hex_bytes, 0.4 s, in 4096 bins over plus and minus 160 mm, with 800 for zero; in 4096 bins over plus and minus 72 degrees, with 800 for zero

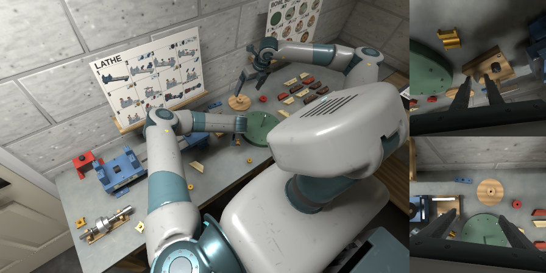R 221 724 793, -12 98 17, 90 4 42, 116. L 134 879 709, -5 77 64, -100 0 -8, 35. Base. Camera 926, 1 82 58, 100 -1 0

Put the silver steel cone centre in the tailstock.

80080080080080080017F7FE7FD820800800800BAD800800800
